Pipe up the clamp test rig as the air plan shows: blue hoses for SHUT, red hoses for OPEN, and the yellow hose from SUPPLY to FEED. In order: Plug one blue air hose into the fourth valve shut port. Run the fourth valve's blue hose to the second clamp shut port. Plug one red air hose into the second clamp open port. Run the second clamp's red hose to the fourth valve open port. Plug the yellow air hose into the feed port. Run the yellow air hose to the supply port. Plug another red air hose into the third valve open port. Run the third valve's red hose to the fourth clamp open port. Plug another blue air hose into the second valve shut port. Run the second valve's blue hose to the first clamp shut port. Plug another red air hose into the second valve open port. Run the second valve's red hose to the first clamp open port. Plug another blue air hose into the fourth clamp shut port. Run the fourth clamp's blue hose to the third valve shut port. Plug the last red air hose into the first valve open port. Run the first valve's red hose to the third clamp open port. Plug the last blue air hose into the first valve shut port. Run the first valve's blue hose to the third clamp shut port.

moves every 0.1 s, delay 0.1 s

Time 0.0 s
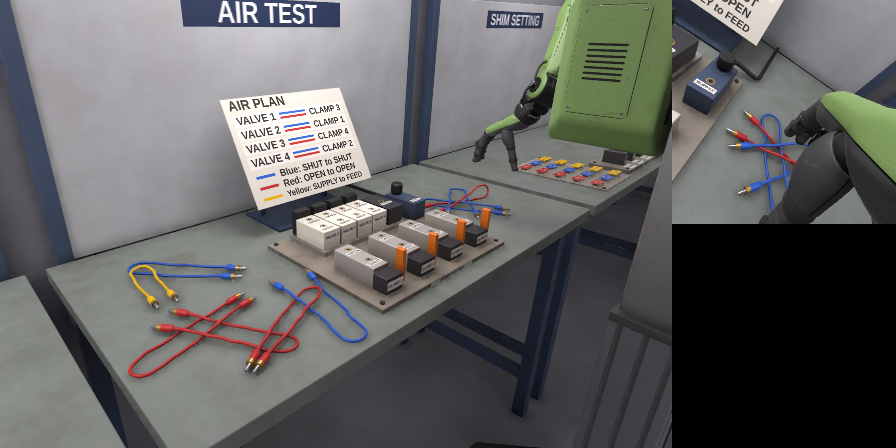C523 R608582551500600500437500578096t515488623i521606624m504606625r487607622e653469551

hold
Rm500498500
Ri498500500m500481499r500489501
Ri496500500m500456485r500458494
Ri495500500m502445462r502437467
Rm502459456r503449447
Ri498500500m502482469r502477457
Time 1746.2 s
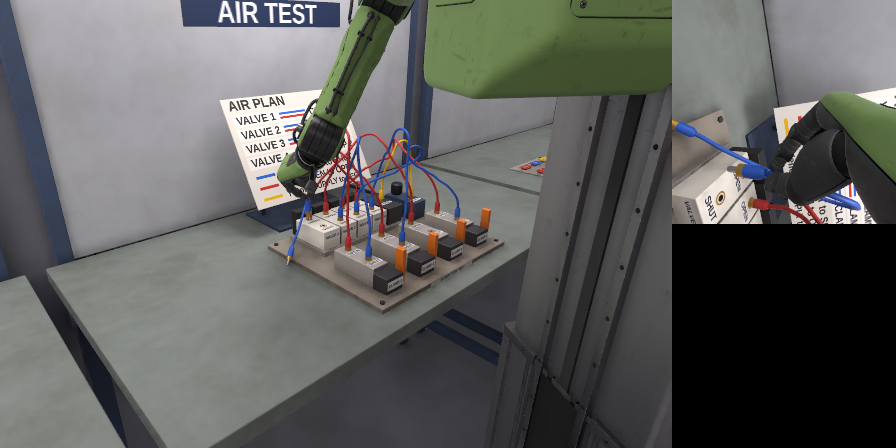C523 R486584493532574559411502545000t520538624i522556625m506534592r489541609e524485478

R506504510
R506504510500502500500
R507504509500502500500
R507504508500502500500
R506504508500502499500
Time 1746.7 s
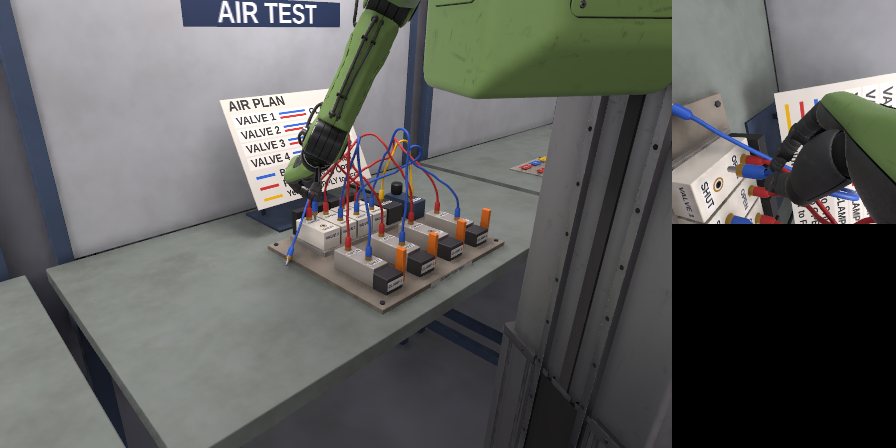C523 R489587498534574558413502548000t520538624i522556625m506533592r489541609e527486478

R506503508
R505503507500502500500
R504503506
R504503505500502501500
R503502504
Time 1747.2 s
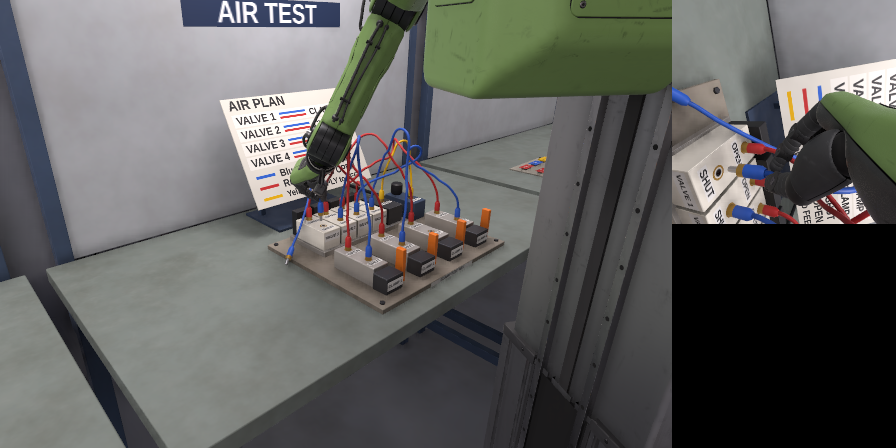C523 R492589502536574557414503551000t520538624i522556625m506533592r489541609e529487478

R502501503500501500500
R502501502
hold
hold
hold
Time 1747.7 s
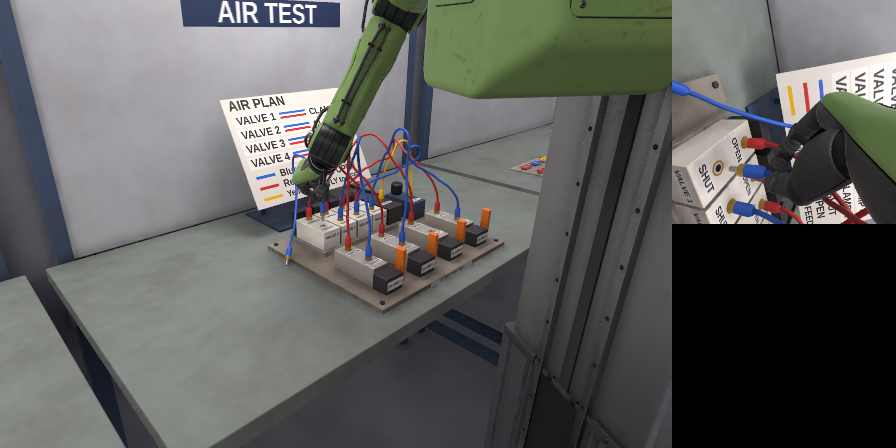C523 R493589504537574556415503552000t520538624i522556625m506534592r489541609e531488478

hold
hold
hold
hold
hold
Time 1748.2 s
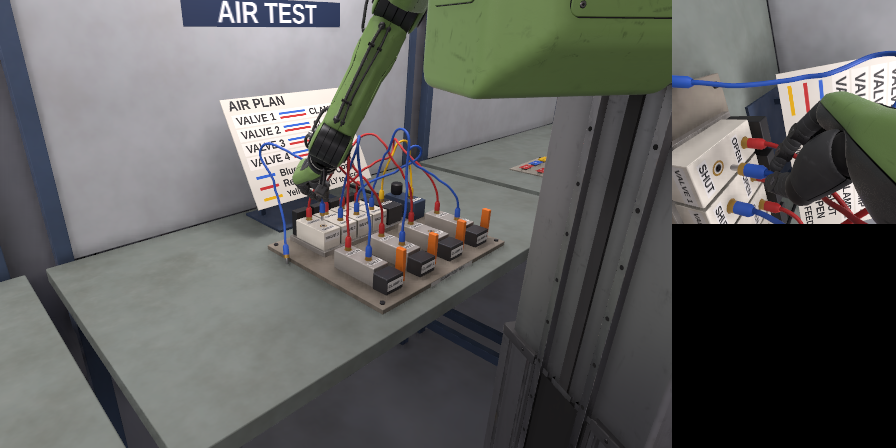C523 R493589504537574556415503552000t520538624i522556625m506534592r489540609e531488478

hold
hold
hold
hold
hold
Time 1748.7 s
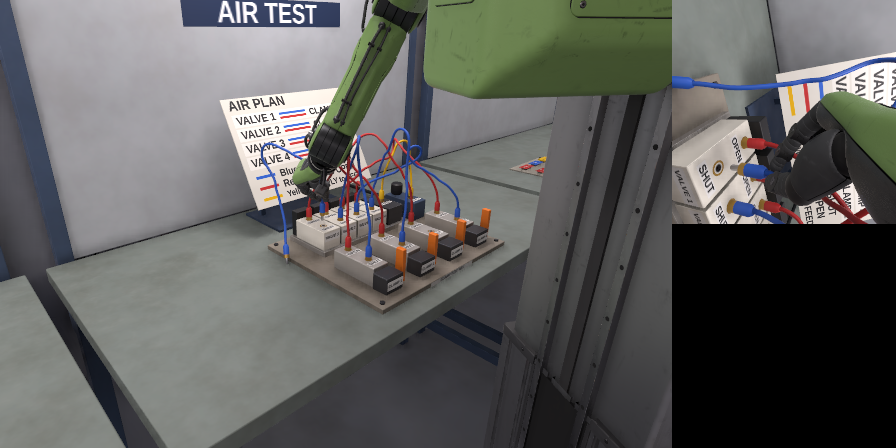C523 R493589504537574556415503552000t520538624i522556625m506534592r489540609e531488478

R501501498499500500500
R501501497499499500500
R501501497499499499500
R500502497498499499500
R500502497
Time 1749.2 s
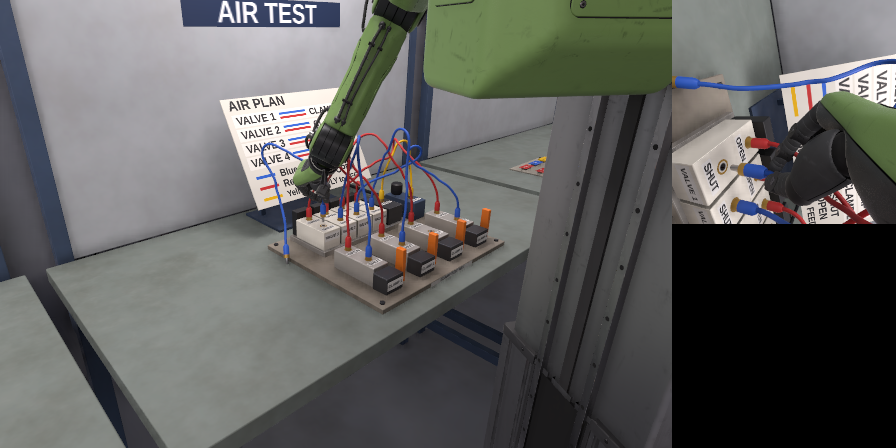C523 R494590502537574556414504551000t520538624i522556625m506534592r489540609e531488478

R501501498499499500500
hold
hold
R500500500500500500500
hold
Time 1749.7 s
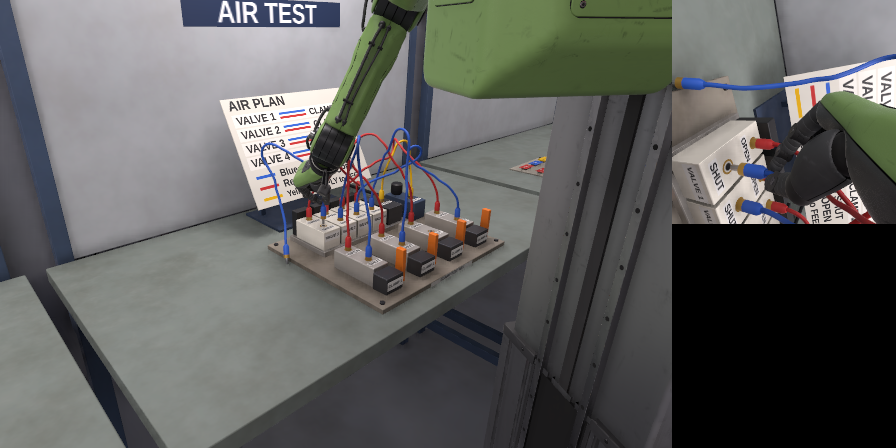C523 R494591502537575555414505550000t520538624i522556625m506534592r489540609e530487478

hold
R500502499500501500500
R500503499
R500503500500502500500
R499503500
R499503500500501500500
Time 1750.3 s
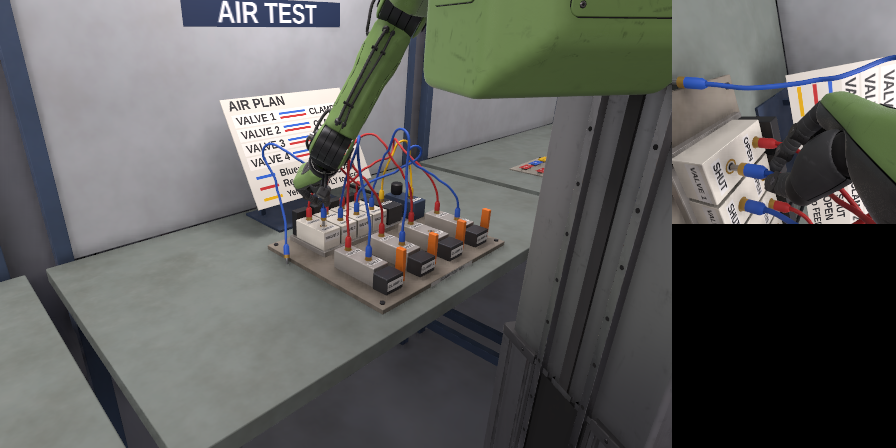C523 R494592502538575554415506552000t520538624i522556625m506534592r489540609e533490477

R499502500500501500500
R500501500
hold
hold
hold
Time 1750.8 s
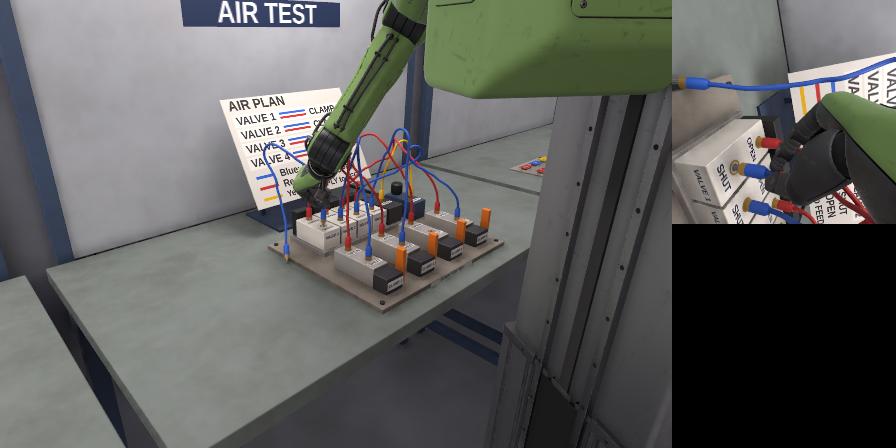C523 R494593502539575554415506553000t520538624i522556625m506534592r489540609e536493477

hold
hold
hold
R500501501
R499501502
R499501502
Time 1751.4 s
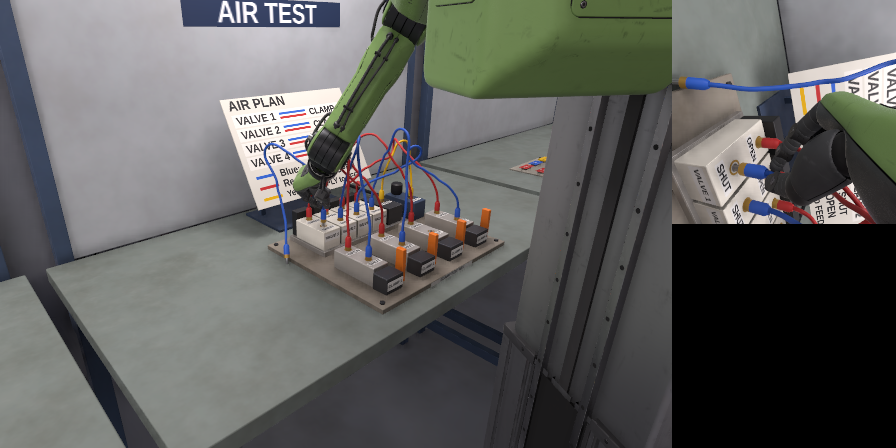C523 R494593502539575554415506553000t520538624i522556625m506534592r489540609e536493477

R500501502
R500501502500501500500
R500502501
hold
hold
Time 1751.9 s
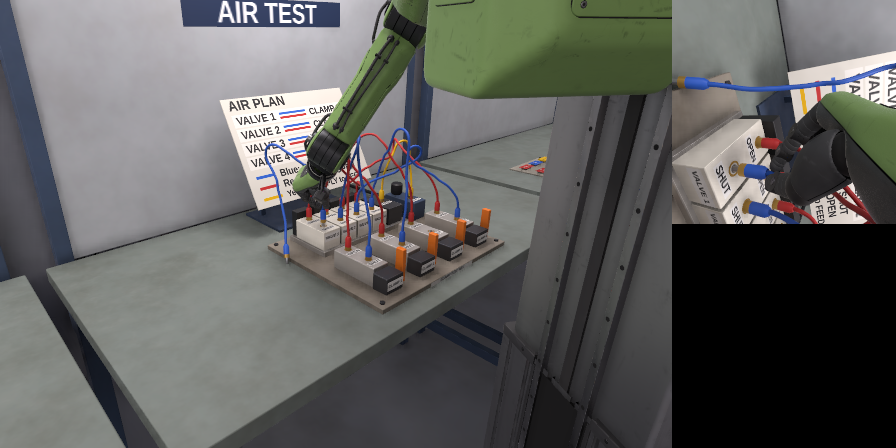C523 R494594503539575553416506554000t519538624i522556625m506534592r489540609e536495476

R500500501
hold
hold
hold
hold
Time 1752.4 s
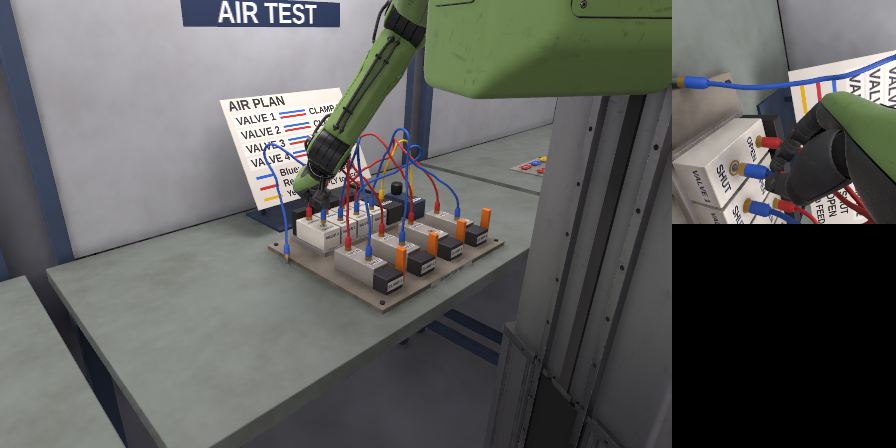C523 R494594503539575553416506554000t519538624i522556625m506534592r489540609e536494476

hold
hold
Rt501508498i498491496
hold
hold
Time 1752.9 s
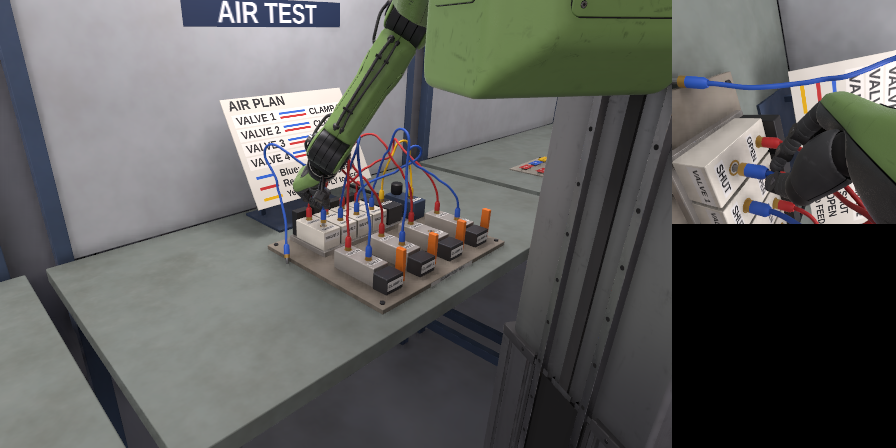C523 R494594503539575553416506554000t519538624i522556625m506534592r489540609e536494476

Ri500492496
hold
hold
hold
hold
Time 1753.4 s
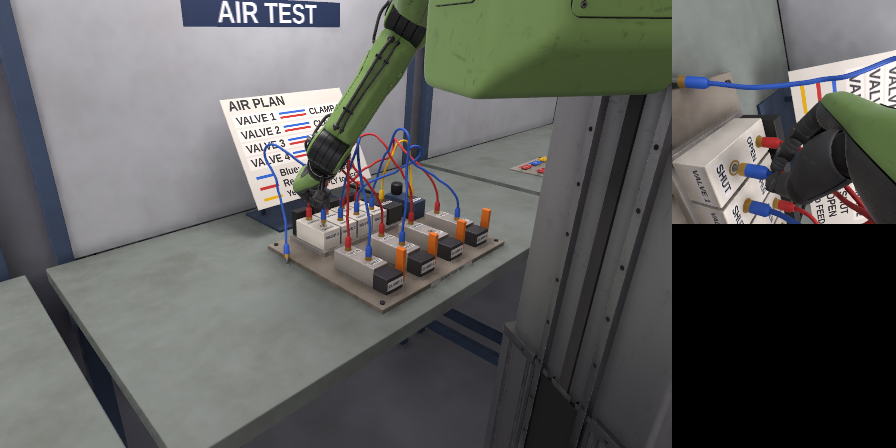C523 R494594503539575553416506554000t519539625i522555624m506534592r489540609e536494476

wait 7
Rt501504499i499497500
hold
hold
hold
hold
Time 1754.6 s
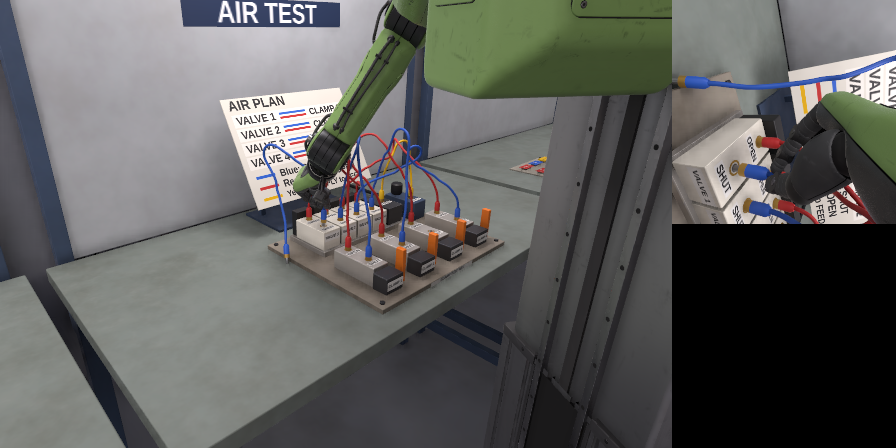C523 R494594503539575553416506554000t518538625i521554625m506534592r489540609e536494476

hold
hold
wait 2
R500501501
hold
R500502501500501500500
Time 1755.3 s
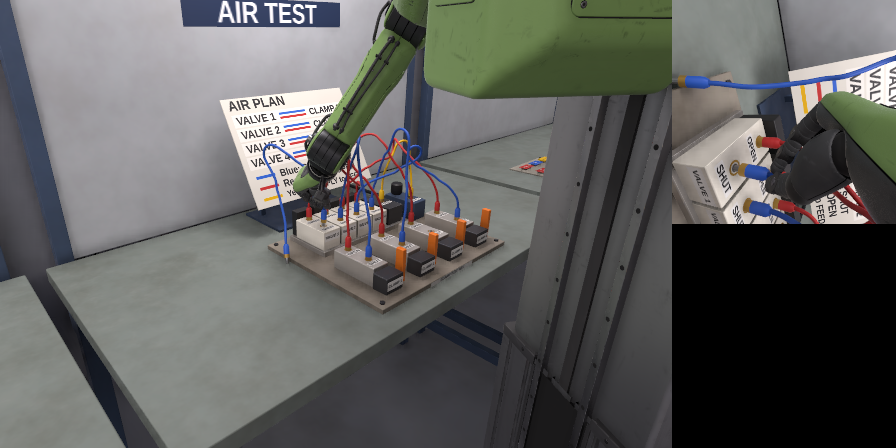C523 R494594503539575553416506554000t518538625i521554625m506534592r489540609e536495476

R499503501
hold
hold
hold
hold
hold
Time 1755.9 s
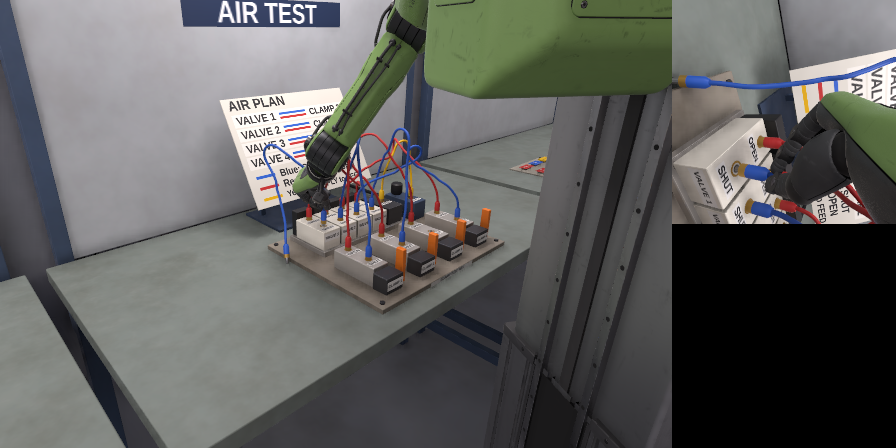C523 R494595503540575553416506555000t518537625i521554625m506534592r489540609e537496476

R500502501
R500503501
hold
hold
hold
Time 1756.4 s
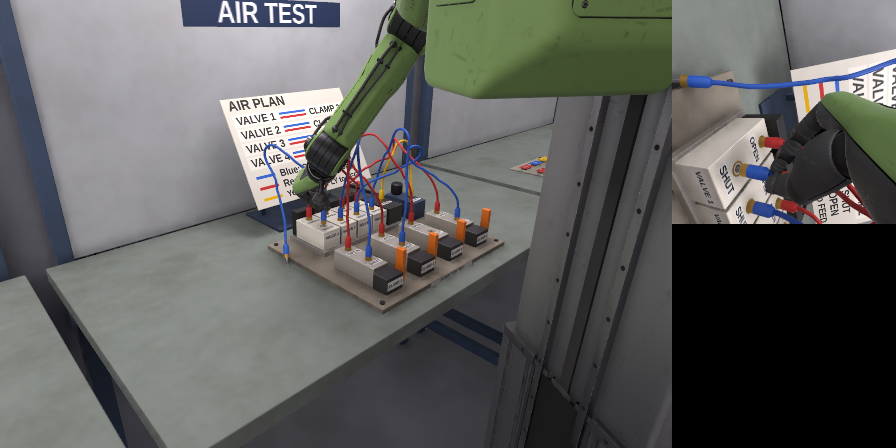C523 R494595503540575553416506555000t518537625i521554625m506534591r489540609e538497475

Rt501499500i500504501
hold
hold
hold
hold
hold
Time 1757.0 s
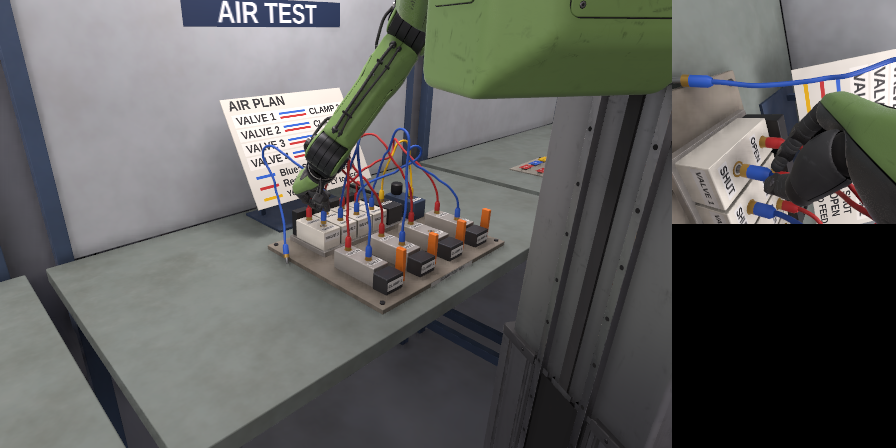C523 R493595503540575553416506555000t519536625i521558626m506533591r489540609e538497475

hold
hold
hold
hold
hold
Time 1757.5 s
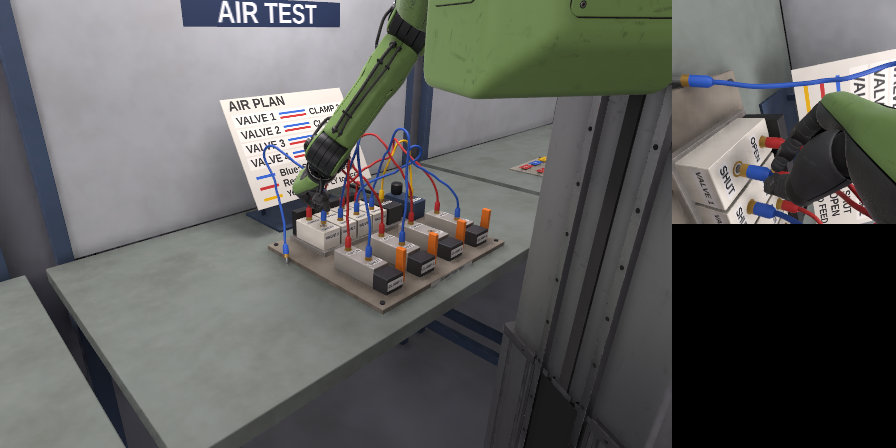C523 R493595503540575553416506555000t519536625i521558626m506533591r489540609e538497475

hold
Rt500498500i500502500
hold
hold
hold
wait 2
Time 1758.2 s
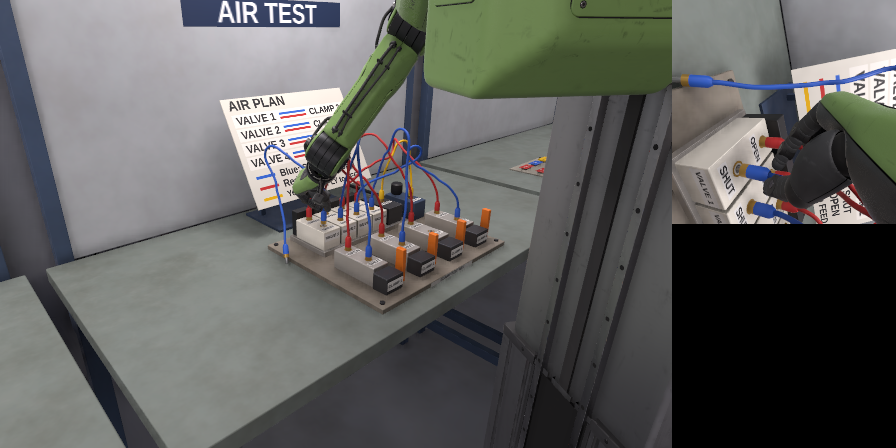C523 R494595503540575553416506555000t519535625i521560626m506533591r489540609e538497475

hold
hold
hold
hold
hold
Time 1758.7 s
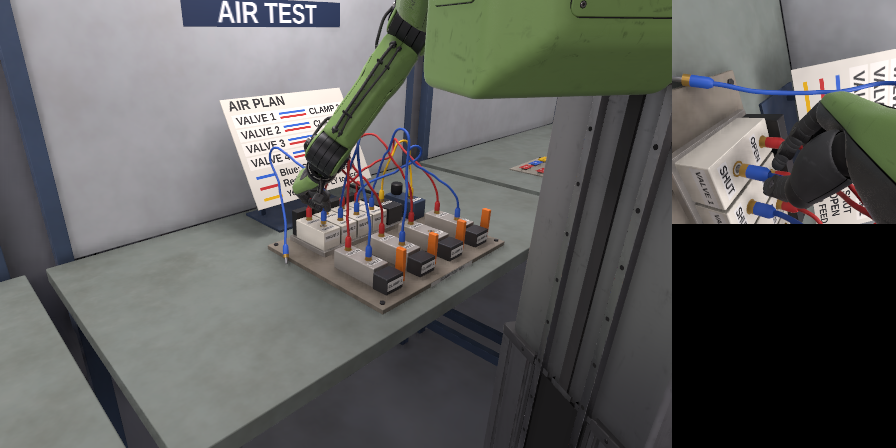C523 R494595503540575553416506555000t519535625i521560626m506533591r489540609e538497475

hold
hold
hold
R501500501
R501500503
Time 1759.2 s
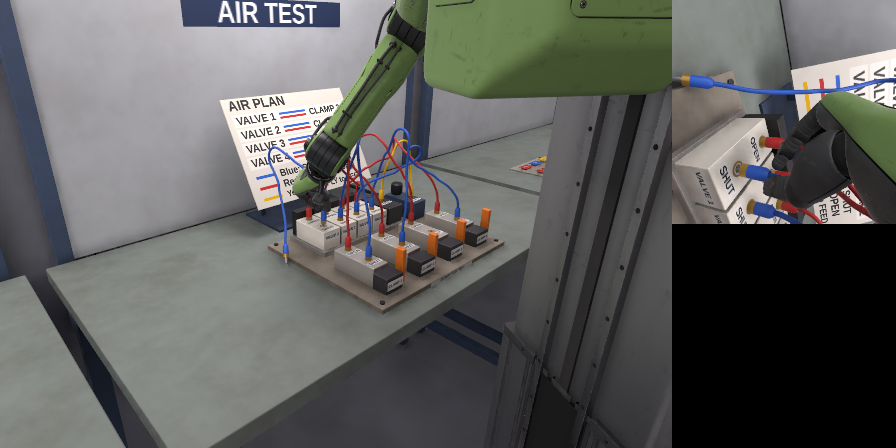C523 R493595503540575553416506555000t519535625i521560626m506533591r489540609e538497475

R501499503
R500499503
hold
hold
hold
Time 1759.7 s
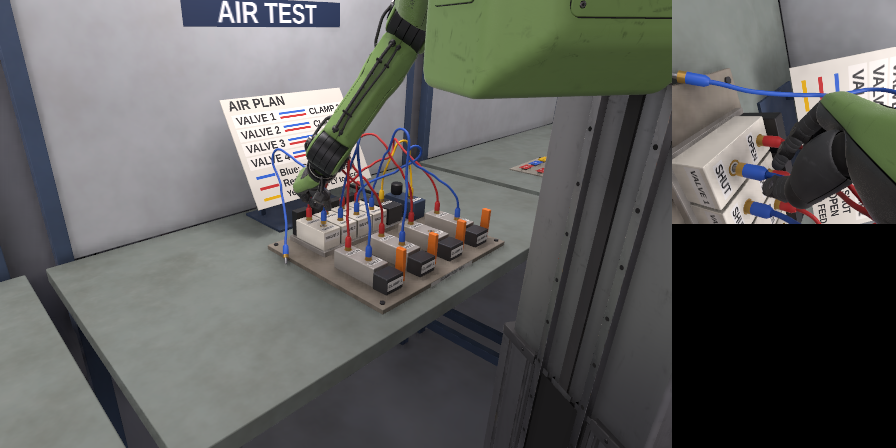C523 R494595505540575553416506554000t520534625i521560626m506533591r489541609e537496476

hold
hold
hold
Rt500509498i500492498
hold
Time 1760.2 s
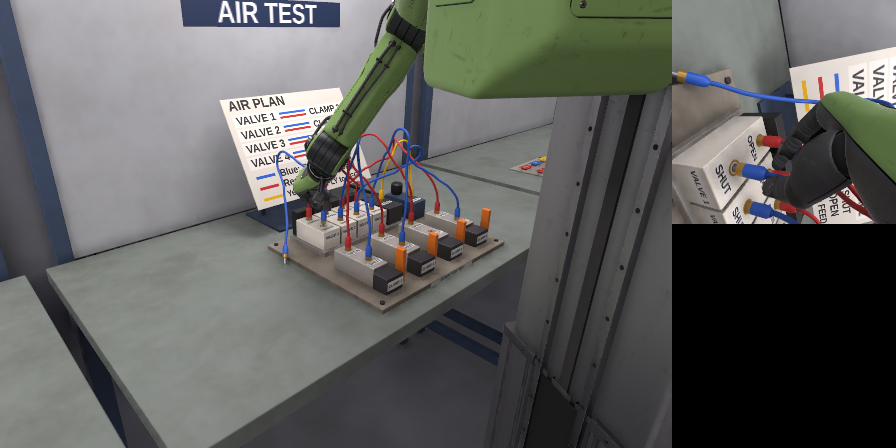C523 R494595505540575553416506554000t520534625i521560626m506533591r489541609e537496475

hold
hold
hold
hold
hold
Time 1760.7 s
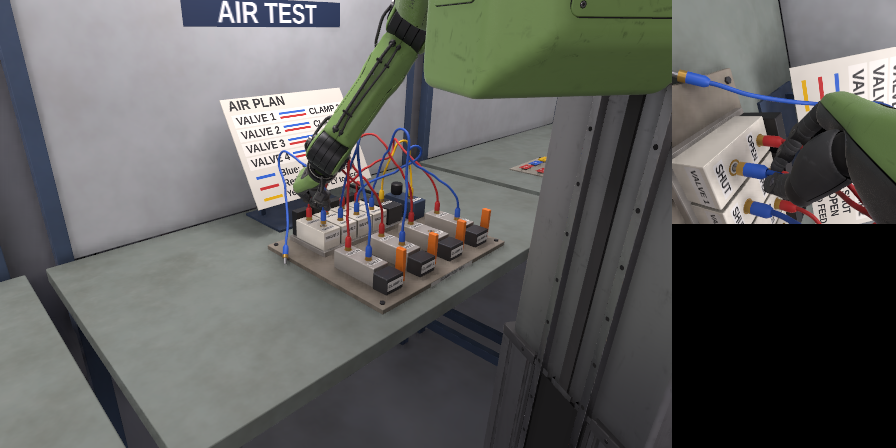C523 R494595504540575553416506554000t520537625i521555625m506533591r489541609e537496475

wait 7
R500500499
R500500498
R500500497
hold
R499500499501501501500
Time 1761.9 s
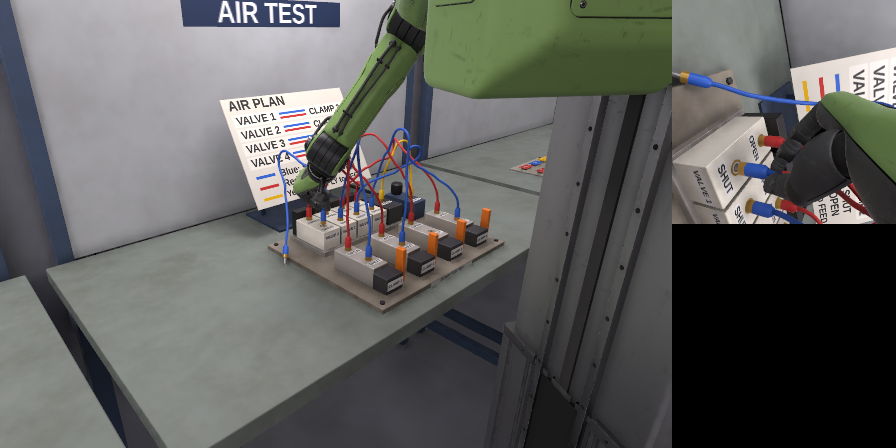C523 R494595504540575553416506555000t520537625i521555625m506533591r489541609e538497475

hold
hold
R500500500500499500500
hold
hold
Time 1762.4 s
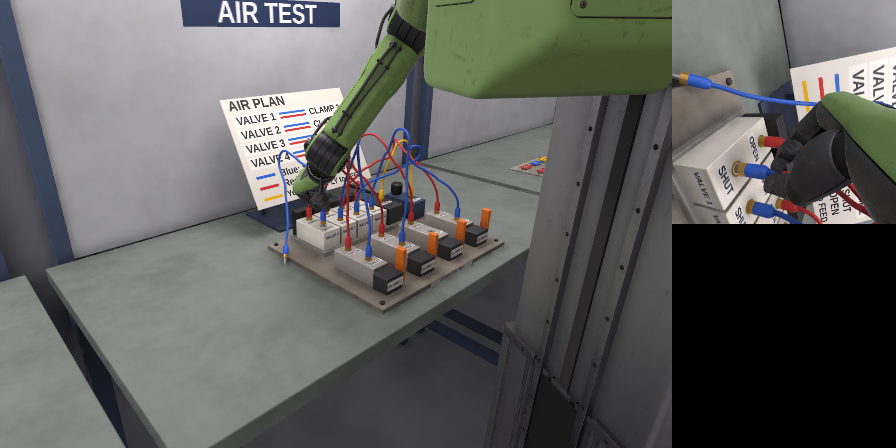C523 R494595504540575553417506555000t520537625i521555625m506533591r489541609e538497475

Rt501510497i500492496
hold
hold
hold
hold
hold
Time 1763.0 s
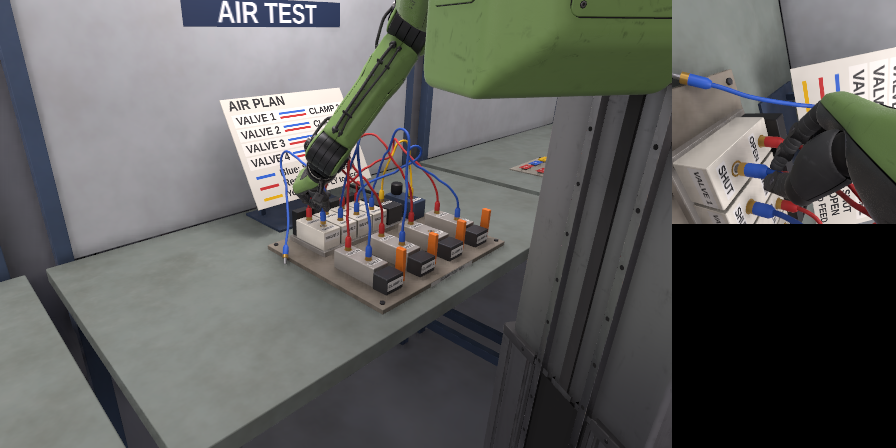C523 R494595504540575553417506555000t521538625i522556624m506533591r489541609e538497475

hold
hold
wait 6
R500501499e498500501
R500503499
R500504500e499504501
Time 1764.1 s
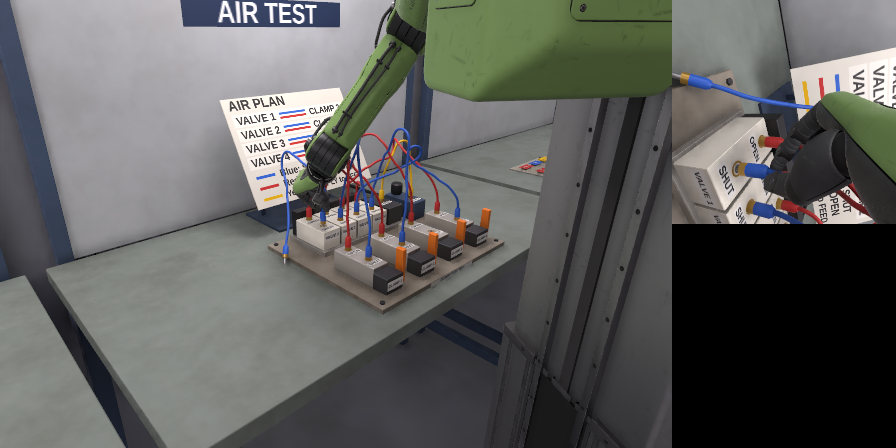C523 R494596504540575553417505555000t521538624i522556624m506533591r489541609e538497475

Ri499489496
Rt500516495i498485494
R500502501t500520493i498485493
Rt501520493i499485493
Rt503519493
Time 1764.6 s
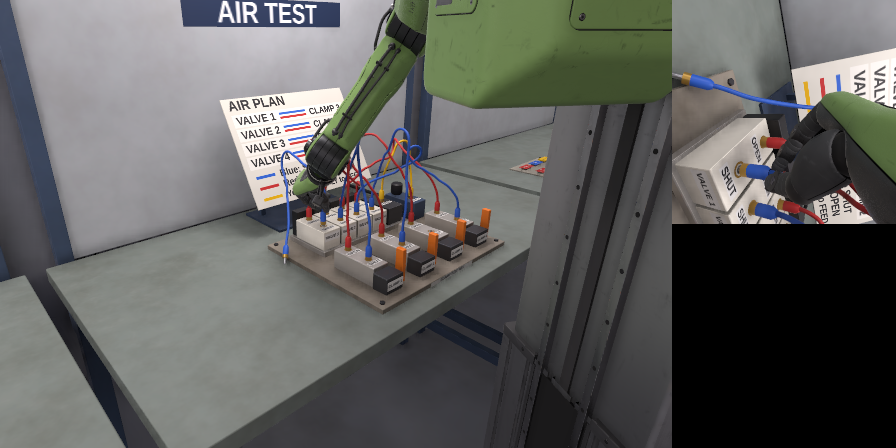C523 R493596503540575553417505555000t519539625i520556625m506533591r489541609e537498476

hold
Rt503518493
Rt504518493
hold
Ri497485493
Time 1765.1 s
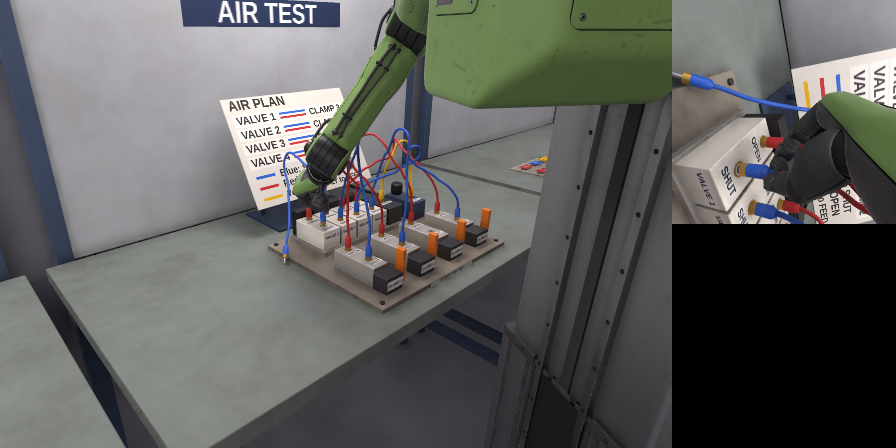C523 R494596503540575553417505555000t521539625i522555624m506534592r489541610e537498476

Rt504518493
R500503500500501500500t505518493
R500503500t506518493i502492497
hold
Rt508518493i502489495
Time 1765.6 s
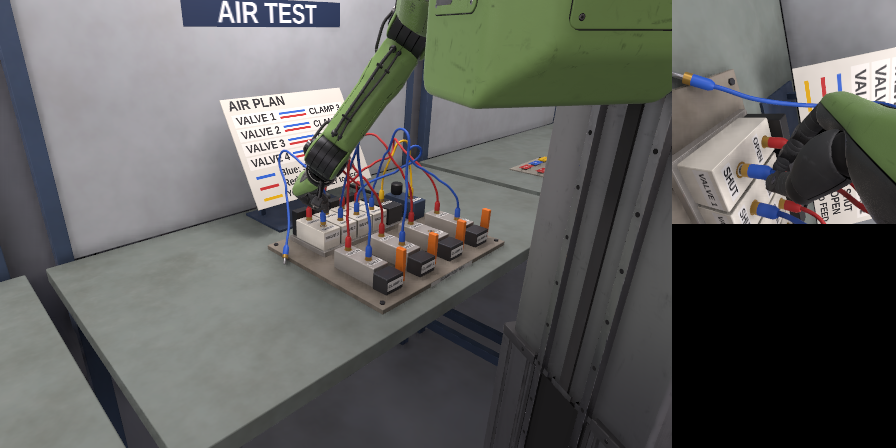C523 R493597503540575553417505556000t519539624i520556624m506534592r489541610e538499475

Ri500485493
R499503501t507517493
Rt508517493
hold
Ri497485493
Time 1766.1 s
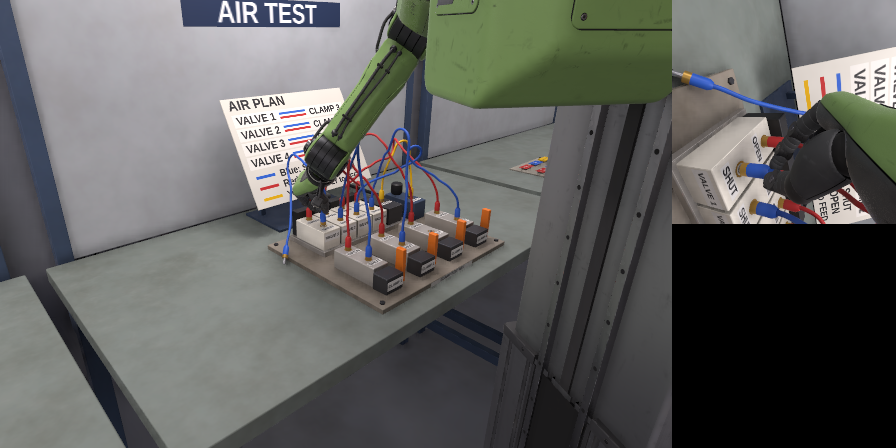C523 R494596503540575553417505556000t522539624i523556624m506534592r489541610e538499475

hold
R499504500
R499506501t506517493i499488495e500504500
Ri499487495
hold
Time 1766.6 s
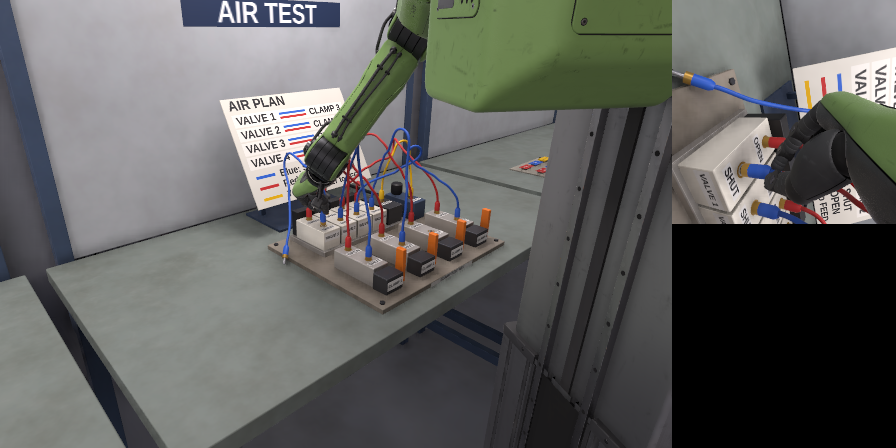C523 R494597503540574553417505556000t521539624i521556624m506533591r489540609e538500475

R499503501t507517493i499486494
Ri499485493
Rt508517493
hold
hold
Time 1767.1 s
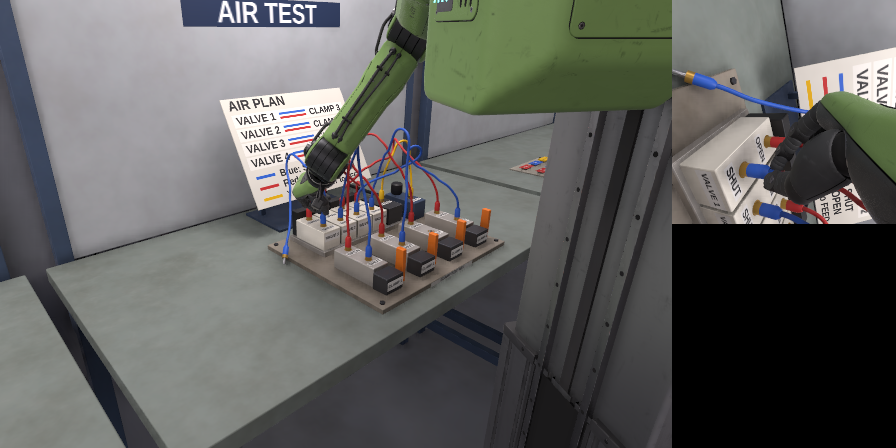C523 R494597503540575553417505556000t521539624i522555624m506533591r489541609e538500475

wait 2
R499503500
R499505500
hold
Rt505517493i498491497
Ri498487495
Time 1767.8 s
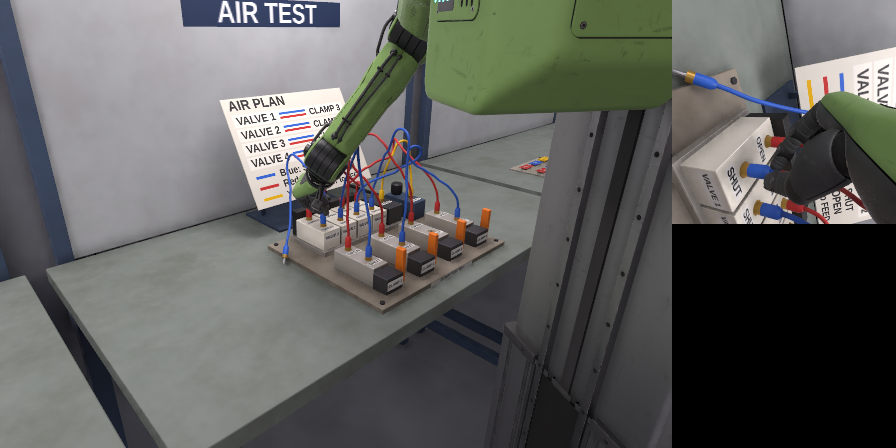C523 R494598503540574553417505556000t521539624i522555624m506533591r489541609e538501475

Rt506517493
R500504501i499485493
Rt508517493
Rt509517493i500485493
Rt510517493
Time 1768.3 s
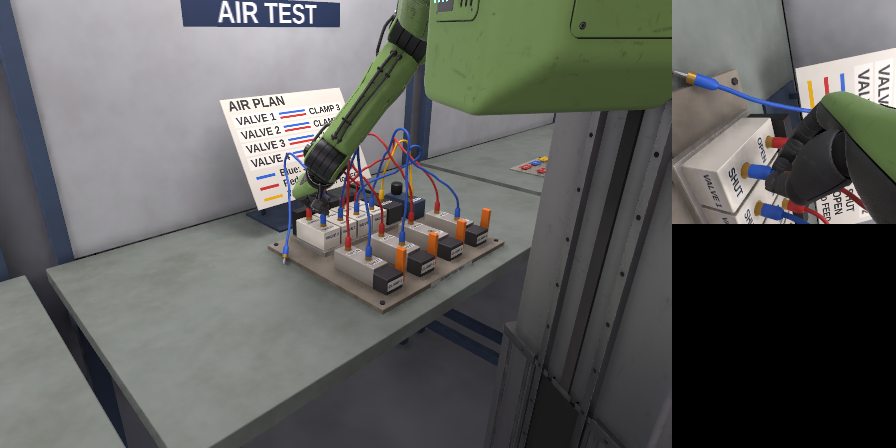C523 R493598503540575553417505556000t519539624i519555624m506533591r489540609e538501475

hold
hold
Rt507517493i500488496e499501501
R499506501i500487494
R499507501i499486494
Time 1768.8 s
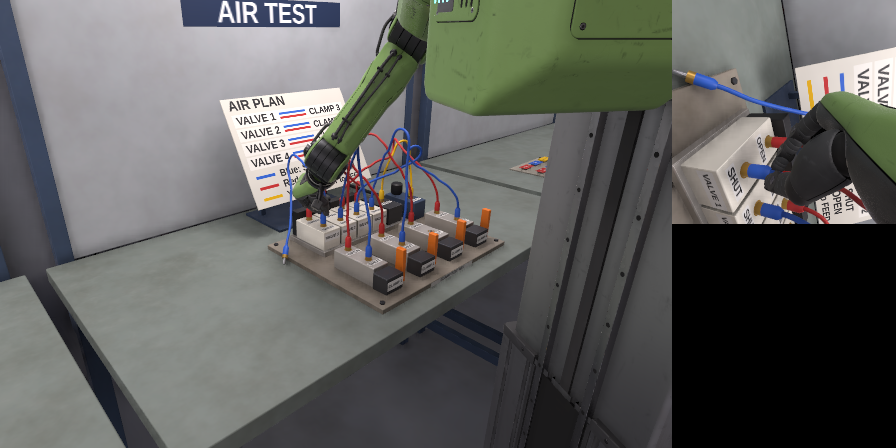C523 R494598503540574553417505556000t520539624i521555624m506533591r489541610e538501475

R500507500t508518493i499485493
hold
Rt509517493
hold
hold
R500505500
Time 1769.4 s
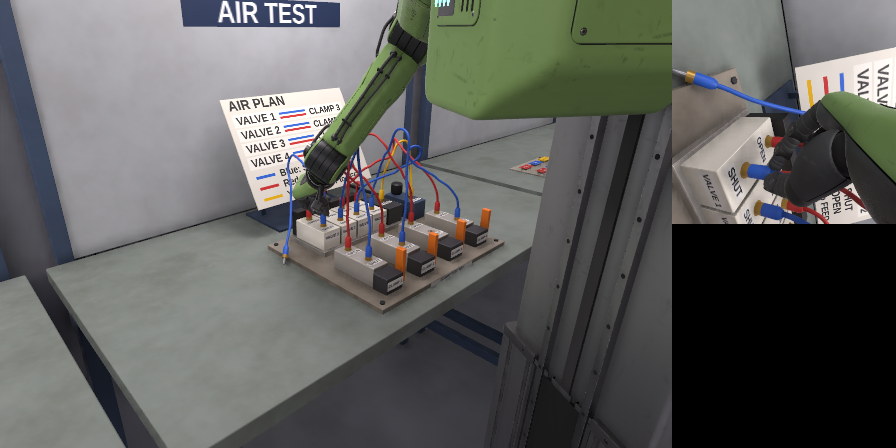C523 R494598503540574554417505556000t521538624i524555624m506533591r489541610e538501475

R500502500
R500500501e501496500
R499500500t505518493i496492497
Ri496488495
Ri496487494
